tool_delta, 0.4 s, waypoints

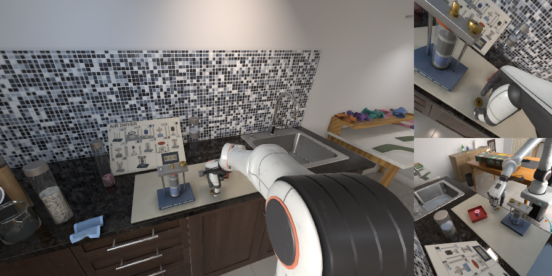R 30 582 607, 1 100 0, -32 1 95, 23, tips 21 35 177, 21 98 178, 9 61 106, -15 57 94, -31 55 85. Camera 618, 0 46 89, 100 0 0

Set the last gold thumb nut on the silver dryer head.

R499502510499501500497t500502500i500498500m500500499l500500500
